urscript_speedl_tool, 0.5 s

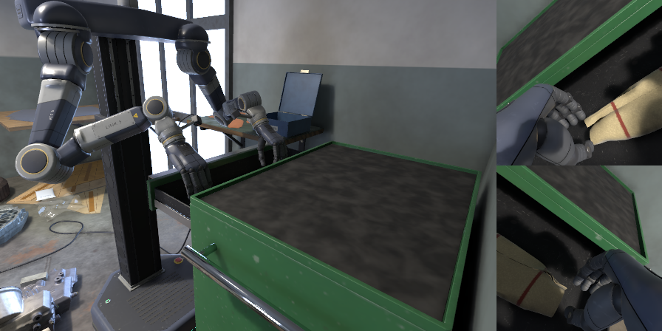R -126 321 662, 7 100 1, 74 -4 -67, 32, tips 15 23 124, 21 70 125, 4 70 126, -13 71 122, -27 73 109. L 82 321 898, -1 100 -6, -75 4 66, 32, tips 15 -23 124, 21 -70 125, 4 -70 125, -13 -71 122, -27 -73 109. Base. Camera 1233, 1 34 94, 100 -3 0

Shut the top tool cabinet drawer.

speedl(in_tool([0.017, -0.111, -0.147, 0.03, -0.03, 0.00]), a=5) # right
rq_move(170) # right
set_thumb([0.000, 0.000, 0.000]) # right
set_index([0.000, 0.000, 0.000]) # right
set_middle([0.000, 0.000, 0.000]) # right
set_ring([0.000, 0.000, 0.000]) # right
set_little([0.000, 0.000, 0.000]) # right
speedl(in_tool([0.000, -0.033, -0.216, 0.01, 0.01, 0.00]), a=5) # left
rq_move(169) # left
set_thumb([0.000, 0.000, 0.000]) # left
set_index([0.000, 0.000, 0.000]) # left
set_middle([0.000, 0.000, 0.000]) # left
set_ring([0.000, 0.000, 0.000]) # left
set_little([0.000, 0.000, 0.000]) # left
set_base([0.000, 0.000, 0.000])
